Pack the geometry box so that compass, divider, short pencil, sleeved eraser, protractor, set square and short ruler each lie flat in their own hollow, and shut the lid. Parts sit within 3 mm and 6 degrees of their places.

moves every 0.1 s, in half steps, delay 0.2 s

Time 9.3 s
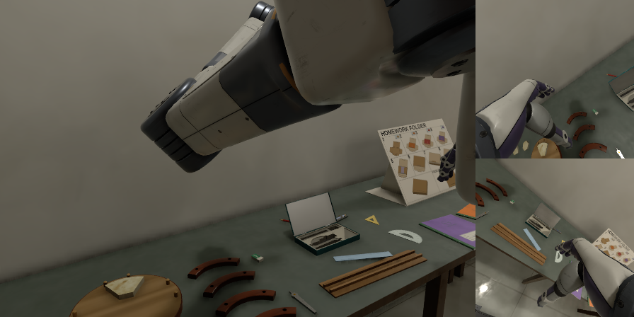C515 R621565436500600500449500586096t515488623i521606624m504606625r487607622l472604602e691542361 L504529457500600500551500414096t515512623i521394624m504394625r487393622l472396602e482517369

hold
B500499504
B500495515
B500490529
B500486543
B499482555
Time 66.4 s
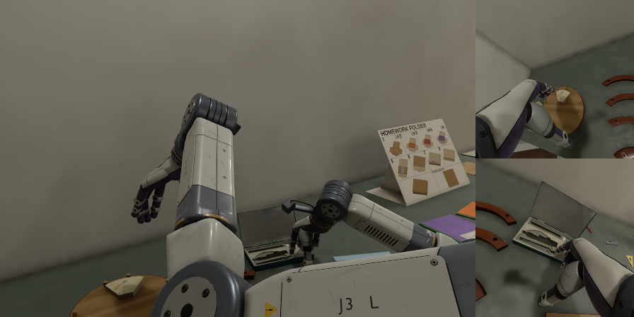C515 R533624460484598490480507598071t515488623i515605624m507543574r490540566l478539560e619605415 L465568407500600500588500452096t515512623i521394624m504394625r487393622l472396602e493555320

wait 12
R500498500t500502501i500499501
R500482500t500515501i499488501
R505466504500502500500t500517499
R525474526500512500500i500486495
R548494551502522501500t500508493i500488488
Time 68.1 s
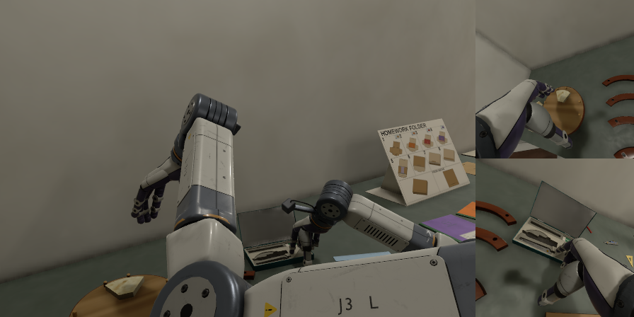C515 R533623460484598490480507598065t515492624i515601625m507543574r490540566l478539560e619605416 L465568407500600500588500452096t515512623i521394624m504394625r487393622l472396602e493555320

R565506567503530503500t501510486i501487483
R574506574503532503500t501510486i501489488e538496507
R575504575504534501500t501511489i501490494e535494510
R575502575506536502500t501511495i501490499
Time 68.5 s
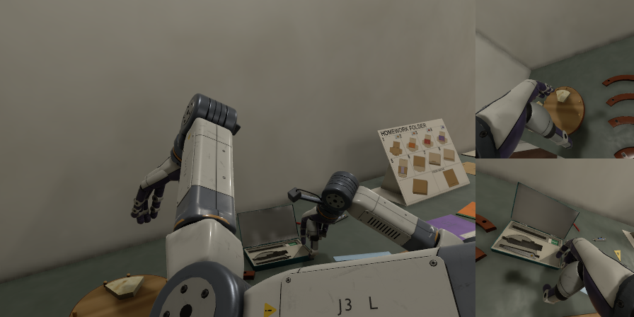C515 R541620469482598493492506600037t515510617i515581614m507543574r490540566l478539560e622605416 L465568407500600500588500452096t515512623i521394624m504394625r487393622l472396602e493555320

R577504576506536502500t501514498i501488499
R580506575506536502500i501489500
R578506574504534501500t501506500i501495500
R578504574506536502500i501496500e515494512
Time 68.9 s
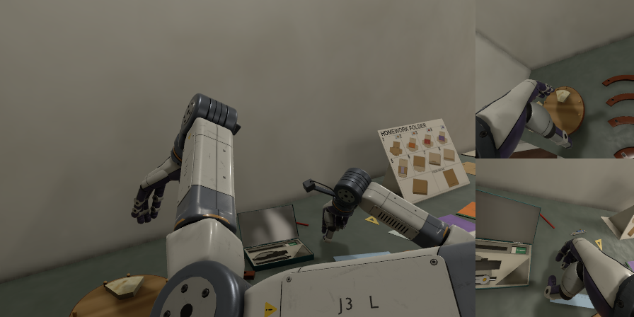C515 R557620484479598501517503599017t517524606i517568608m507543574r490540566l478539560e628604418 L465568407500600500588500452096t515512623i521394624m504394625r487393622l472396602e493555320

R576504573506536500500t500503500i500499500e514494515
R577506571506534500500t500498499i501494498r500500499l501500499e509492516
R576504573506534500500t500499500i500499500r499500500l501500500e502492518
R576504573504534499500t500502499i500497499r499500500e498490523
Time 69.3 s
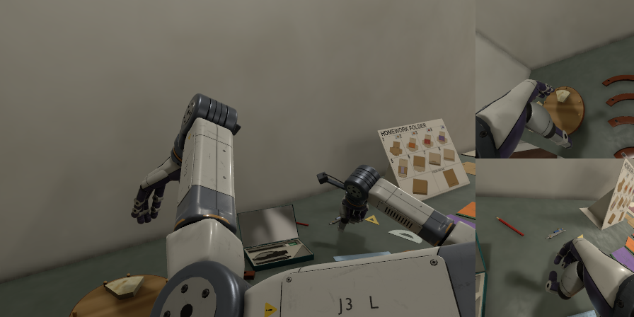C515 R572622500479597509540500592006t518531607i518561608m507543574r490540566l478539560e631603420 L465568407500600500588500452096t515512623i521394624m504394625r487393622l472396602e493555320

R575506575504536499500t501509497i501494497m500500497r500501498l500501498e496490528
R574510574506534500500t500501500i500499500m499500500r501500500l500501500e494488530
R567512568507532498500t500500501i500503501m500500501r500500501l500500501e492486529
R561510562505530498500i499505502m500500502l500499501e492486529
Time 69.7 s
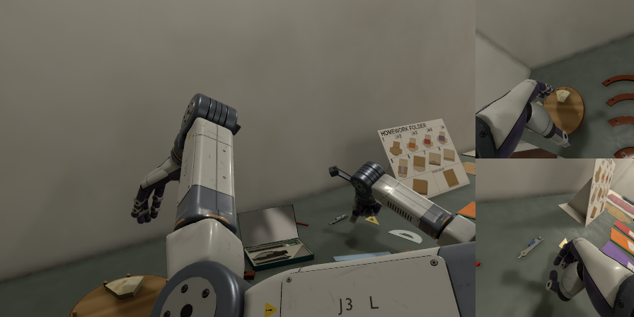C515 R588623515482597517561498579002t518534605i519557606m507543573r490540565l479539559e631601424 L465568407500600500588500452096t515512623i521394624m504394625r487393622l472396602e493555320

R550510551504524499500
R541512542503518499500
R521510524503512499500
R507504509
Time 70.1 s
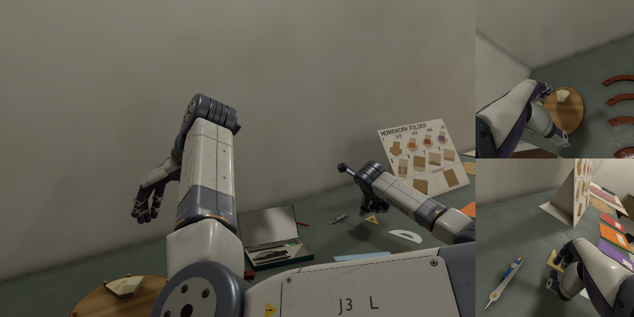C515 R601625528486596523576495565003t518534606i518560607m506543574r490540566l478539560e630598430 L465568407500600500588500452096t515512623i521394624m504394625r487393622l472396602e493555320

hold
R500498500
R500500500
R500508500
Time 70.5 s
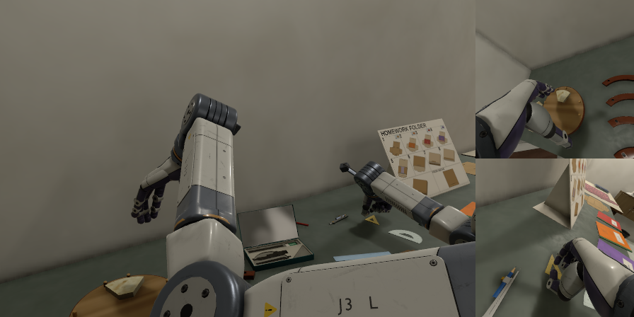C515 R604626531488596525579494561003t518534606i518560607m506543574r490540566l478539559e629598431 L465568407500600500588500452096t515512623i521394624m504394625r487393622l472396602e493555320

R501520496
R504528495
R504528495
R503522497
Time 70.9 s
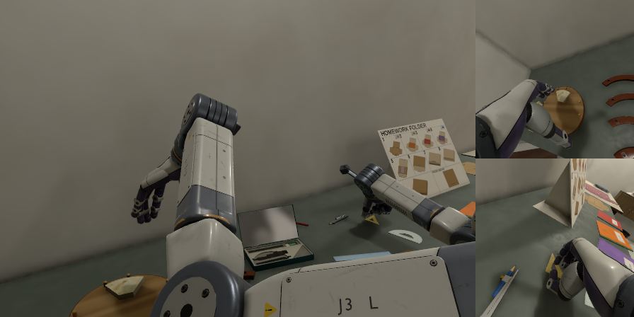C515 R604628531488596525579494561003t518534606i518560607m506543574r490540566l478539559e629598431 L465568407500600500588500452096t515512623i521394624m504394625r487393622l472396602e493555320

R501514498
R500508500
hold
hold
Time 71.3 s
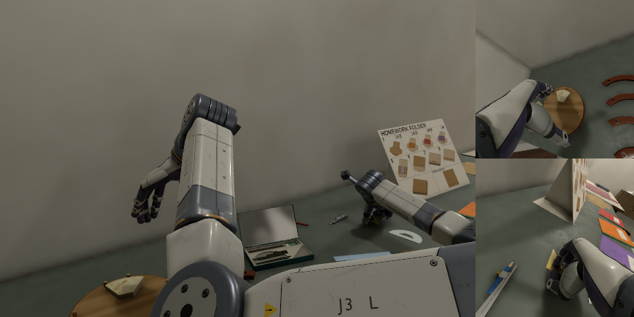C515 R604632530488596525579494561003t518534606i518560607m506543574r490540566l478539559e629599429 L465568407500600500588500452096t515512623i521394624m504394625r487393622l472396602e493555320

hold
Rt500505500i501496500
hold
Ri500495500
Ri500495500
Rt500501500
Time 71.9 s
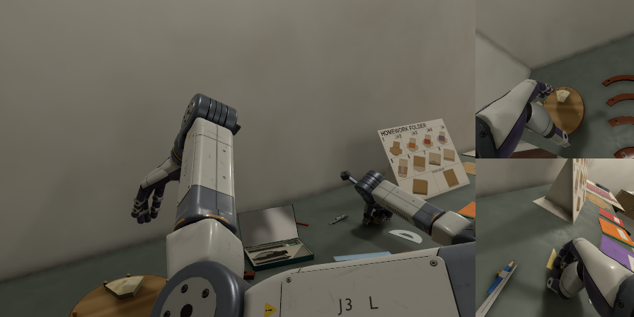C515 R604633530488596525579494561000t518537606i519557608m506543574r490540566l478539559e629599429 L465568407500600500588500452096t515512623i521394624m504394625r487393622l472396602e493555320

R500502500t500497500i500499500
R499504502t500501499i500498499m500500499r500500498l501501499
Ri500497499m500500497r500500497l501501498
R499506502499500502500l501500497
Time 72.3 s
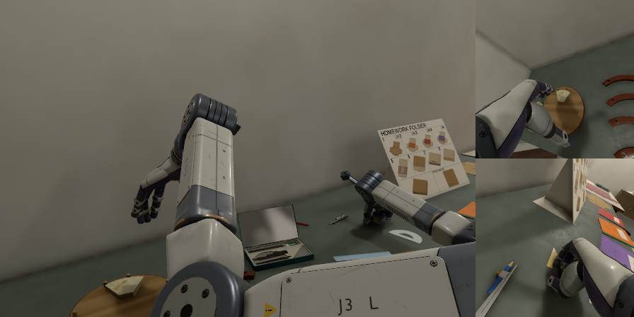C515 R604633530488596525579494561000t518538606i519553608m506543574r490540566l478539559e629599429 L465568407500600500588500452096t515512623i521394624m504394625r487393622l472396602e493555320

R500504500m500500497r500500497l500500498
Rt500502499i500499500m500500497l500500498
Rr500501498
R500504500l500501499
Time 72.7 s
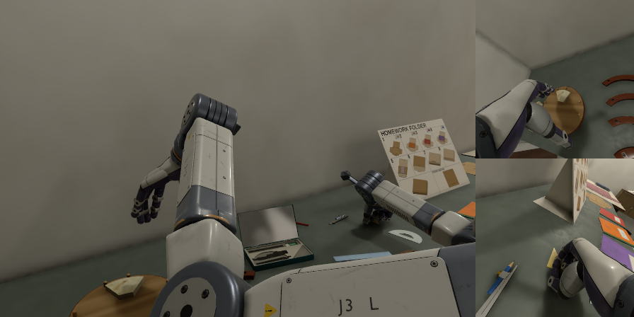C515 R604633530487596525579495561000t518538606i519551607m507543571r490540563l479539557e629599429 L465568407500600500588500452096t515512623i521394624m504394625r487393622l472396602e493555320

Rr500501499
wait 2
R500490500
R500478500t500499500i499504501m500500502r500500502l501500501
R502466501t500496501i499508501m500501504r500499504l501498503
R502462501i499509501r500499505l500499504
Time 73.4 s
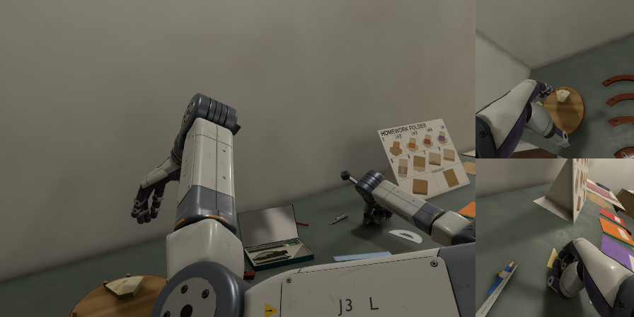C515 R604632530487596525579495561000t517538606i519551607m507543569r490541561l478540555e629599429 L465568407500600500588500452096t515512623i521394624m504394625r487393622l472396602e493555320

R502472501m500500502r500499503l500499503
Rt500498500m499500502
hold
hold
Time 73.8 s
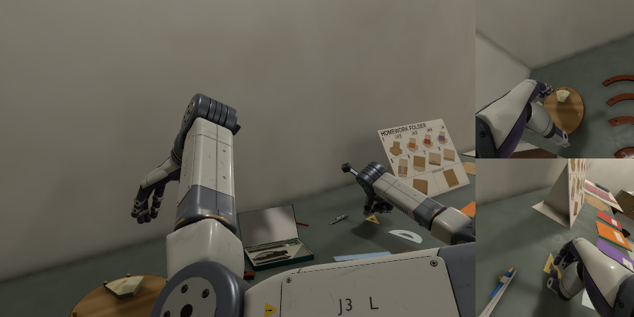C515 R605626530487596525579495561002t517535607i518560608m507544572r490540566l478539559e629598431 L465568407500600500588500452096t515512623i521394624m504394625r487393622l472396602e493555320

Rm500500501
R498508499
R497522503
R497534503
R497534503
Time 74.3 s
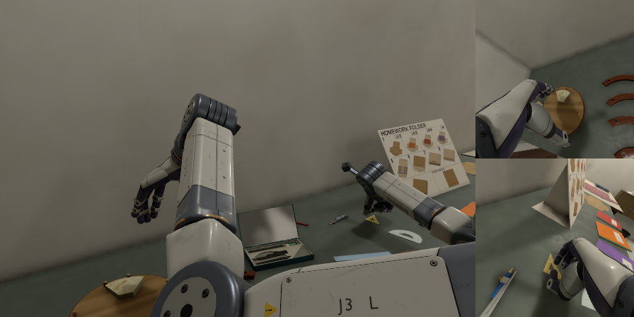C515 R604626530487596525579495561004t517533606i518561608m506544574r490540566l478539559e629598431 L465568407500600500588500452096t515512623i521394624m504394625r487393622l472396602e493555320

R498528499
R500516500
R500508500
R500508500501500498500
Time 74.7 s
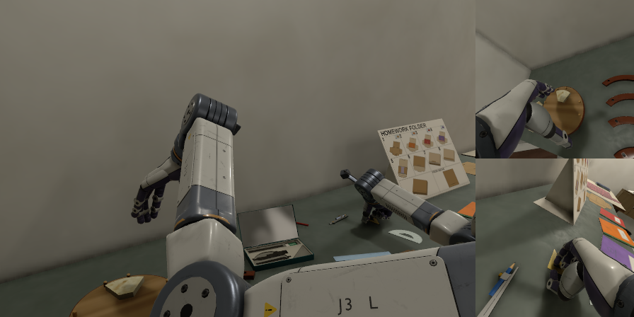C515 R604633531487596525579495561004t517533606i518561608m506544574r490540566l478539559e628599430 L465568407500600500588500452096t515512623i521394624m504394625r487393622l472396602e493555320

hold
Ri500499500
hold
Rt500504501i500495500
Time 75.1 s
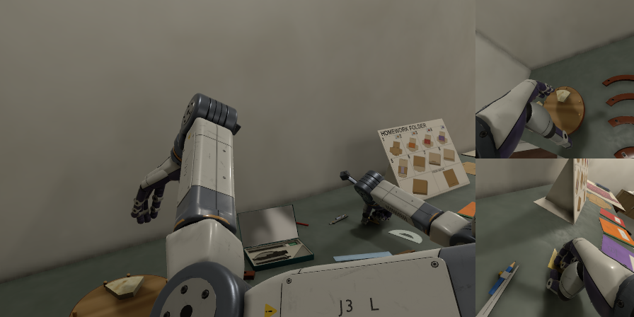C515 R604633531488596525579494561003t518534606i518560608m506544574r490540566l478539559e628599430 L465568407500600500588500452096t515512623i521394624m504394625r487393622l472396602e493555320

R502506501
Ri501495500
R502506501t500498500i500499499
R502506501t500500499i501498498m500500498r500501498l500500499
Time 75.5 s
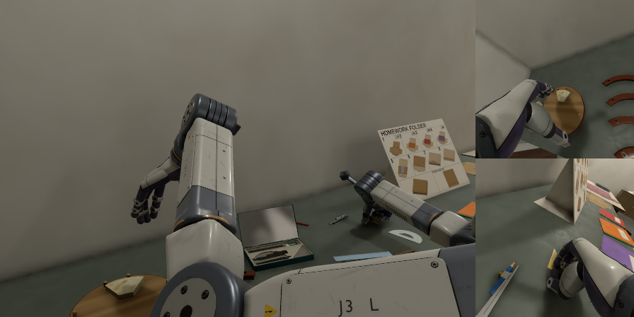C515 R604633531488596525579494561000t518536606i518557608m506544574r490540566l478539559e628599429 L465568407500600500588500452096t515512623i521394624m504394625r487393622l472396602e493555320

R502504501i500498498m500500497r500500497l501501498
Rm500500497l501500497
Rm500500497r500500497l501500497
hold
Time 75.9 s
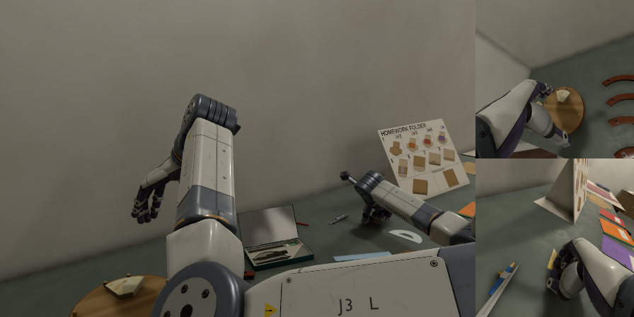C515 R604633531488596525579494561000t518535605i519557607m506544572r490540564l479539558e628599429 L465568407500600500588500452096t515512623i521394624m504394625r487393622l472396602e493555320

hold
R500494500t499501500m500500498r500501499l500501499
R496486499500498500500
R488472492500486500500
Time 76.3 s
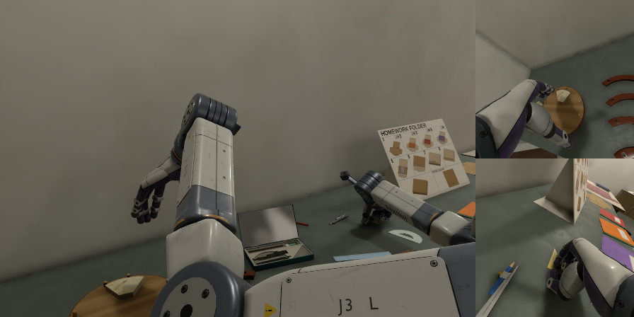C515 R604633531488596525579494561000t518535606i519557607m506544570r490540561l479539556e628599429 L465568407500600500588500452096t515512623i521394624m504394625r487393622l472396602e493555320

R480466485500474500500
R474470476500464500500t500502499i500498500
R471478473500460500500
R471486473499460502500t501502499
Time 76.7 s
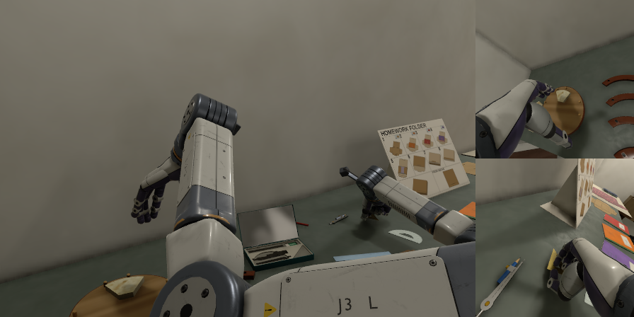C515 R601628529485596523571494570000t517535606i519556607m506544568r490541561l479540555e630599429 L465568407500600500588500452096t515512623i521394624m504394625r487393622l472396602e493555320

R469488474499460502500t501503499
R471492475500460500500
R471494473500458500500e544492494
R471492473499458502500e544488496
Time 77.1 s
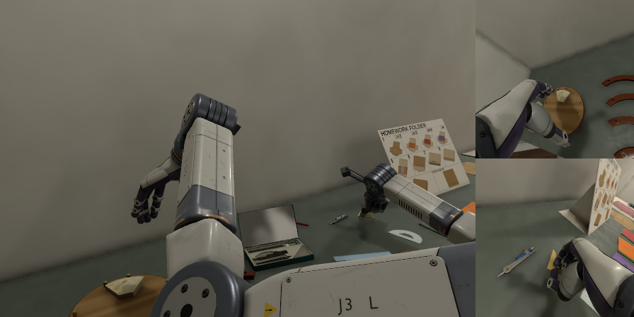C515 R595624523479596518549494587000t518535606i518556608m506544568r490541561l479540555e637599425 L465568407500600500588500452096t515512623i521394624m504394625r487393622l472396602e493555320

R469490474499458502500e540488499
R469492474499460502500e534488501
R469496474500460500500e533486503
R468494476500460500500e533482507
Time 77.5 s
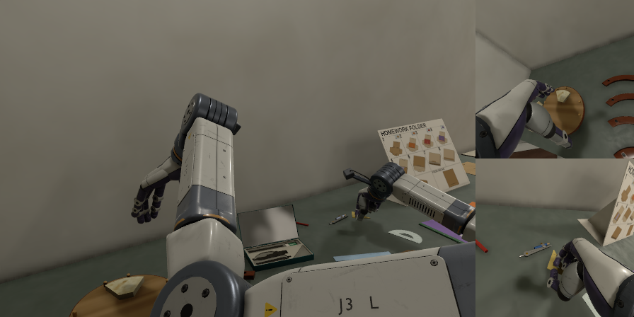C515 R588623518475596511522494597000t518535606i518557608m506544568r490541561l479540555e645598424 L465568407500600500588500452096t515512623i521394624m504394625r487393622l472396602e493555320

R470494477500460500500
R470496477499460502500
R471494475499458502500
R469496474499458502500
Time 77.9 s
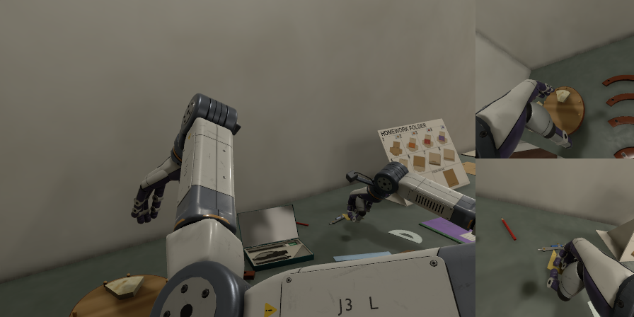C515 R582622512473596504494494600000t518535606i518557608m506544568r490541561l479540555e652594426 L465568407500600500588500452096t515512623i521394624m504394625r487393622l472396602e493555320

R467496474500460500500
R469498474500460500500
R469498474500460500500
R467498474499460502500
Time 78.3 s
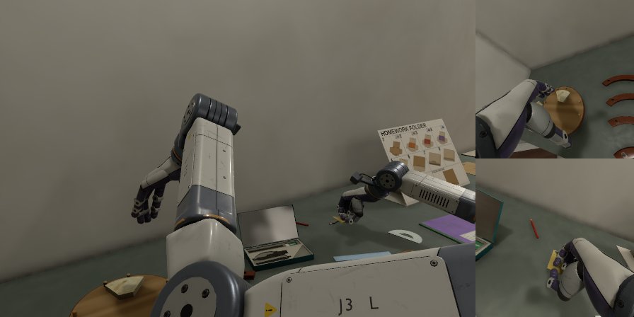C515 R575621507473596496466494594000t518535606i518557608m506544568r490541561l479540555e657590429 L465568407500600500588500452096t515512623i521394624m504394625r487393622l472396602e493555320

R468500472499460502500
R468500472500458500500
R468500472500458500500
R469496474499460502500
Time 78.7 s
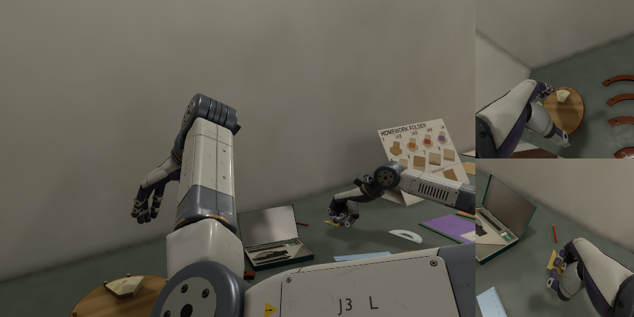C515 R569621501475596488441494580000t518535606i518557608m506544568r490541561l479540555e659585434 L465568407500600500588500452096t515512623i521394624m504394625r487393622l472396602e493555320

R469496474499460502500
R469500474500460500500
R467502474500460500500
R467502474498460499500
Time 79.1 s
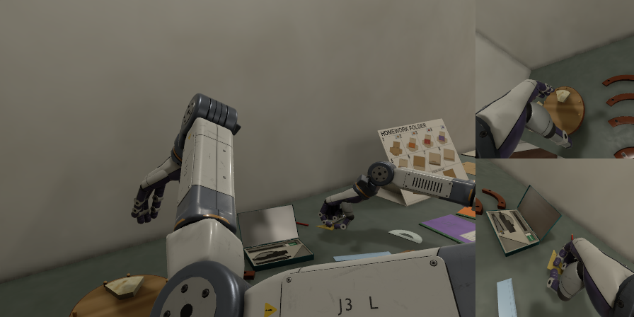C515 R562621495479596482420494560000t518535606i518557608m506544568r490541561l479540555e658581440 L465568407500600500588500452096t515512623i521394624m504394625r487393622l472396602e493555320

R467502474498460499500
R467502474500458500500
R467502474499458502500
R467502474499460502500
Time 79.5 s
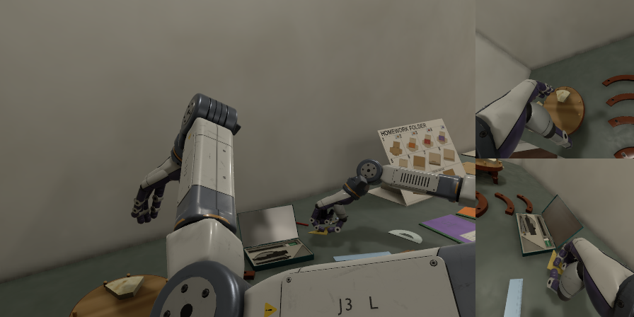C515 R556621490485596476407495536000t518535606i518557608m506544568r490541561l479540555e653579446 L465568407500600500588500452096t515512623i521394624m504394625r487393622l472396602e493555320

R467502474500460500500
R469504474500460500500
R469506474500460500500
R469508472500462500500
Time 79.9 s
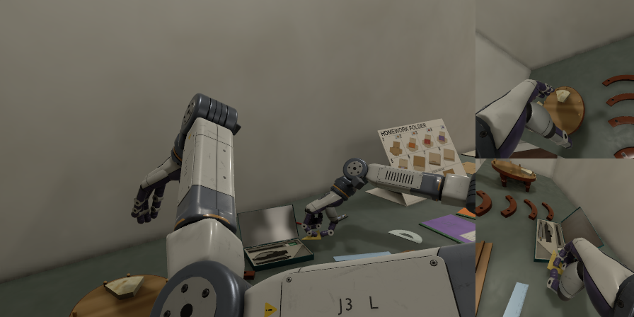C515 R549622484492596473400494507000t518535606i518557608m506544568r490541561l479540555e644579450 L465568407500600500588500452096t515512623i521394624m504394625r487393622l472396602e493555320

R471508473500462500500
R474512476500466500500
R477516481500472500500
R485512488500484500500
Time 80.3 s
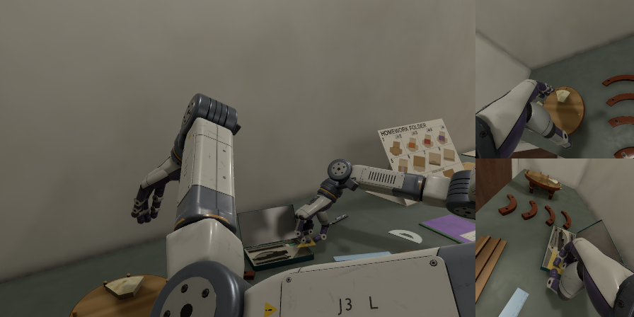C515 R544623479500596472402494481000t518535606i518557608m506544568r490541561l479540555e634579452 L465568407500600500588500452096t515512623i521394624m504394625r487393622l472396602e493555320

hold
R500500500
hold
hold
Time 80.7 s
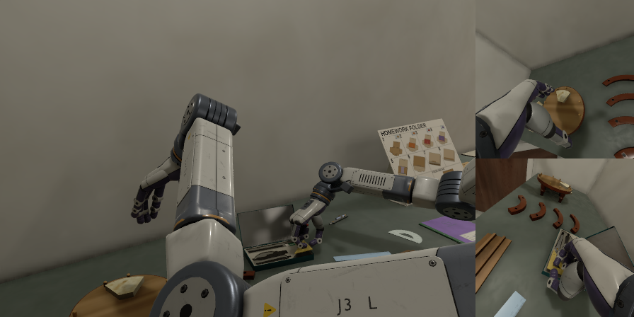C515 R541625477503596472405494471000t518535606i518557608m506544568r490541561l479540555e628580453 L465568407500600500588500452096t515512623i521394624m504394625r487393622l472396602e493555320

R497506501
R495510502498502499500
R497514503t500502499i500497498
R497514501
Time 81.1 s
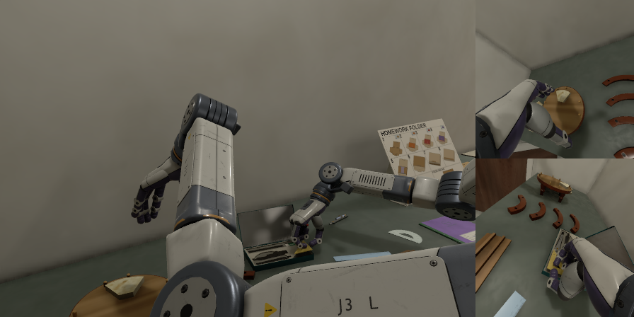C515 R541626477503596472404494471000t518535606i518557608m506544568r490541561l479540555e628580453 L465568407500600500588500452096t515512623i521394624m504394625r487393622l472396602e493555320

R500512500
R500508500
hold
R500502500
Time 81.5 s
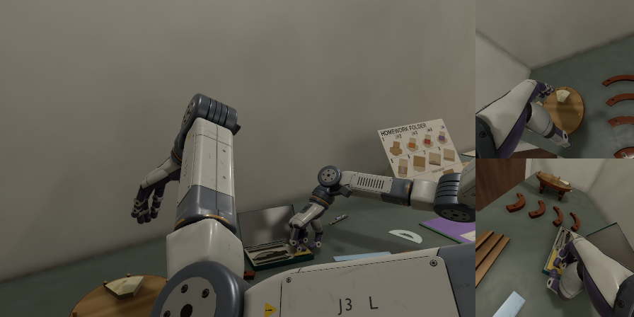C515 R541628477503596471404494472000t518535606i519556608m506544568r490541561l479540555e627581452 L465568407500600500588500452096t515512623i521394624m504394625r487393622l472396602e493555320

hold
hold
R501502498
R499502497502500501500
hold
